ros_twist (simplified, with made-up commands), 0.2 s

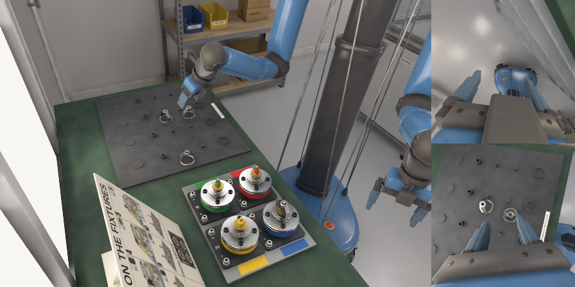R 383 -432 97, -10 -46 -88, -98 22 0, 57. L 476 240 46, 0 0 -100, 0 -100 0, 94. Base. Camera 1133 81 704, -66 -36 -66, -49 87 2

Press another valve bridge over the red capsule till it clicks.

right_twist: {linear: {x: -0.095, y: -0.078, z: -0.058}, angular: {x: 0.06, y: -0.01, z: -0.42}}
right_gripper: {position: 0.057}
left_twist: {linear: {x: 0.000, y: 0.000, z: 0.000}, angular: {x: 0.00, y: 0.00, z: 0.00}}
left_gripper: {position: 0.094}
cmd_vel: {linear: {x: 0.000, y: 0.000}, angular: {z: 0.00}}
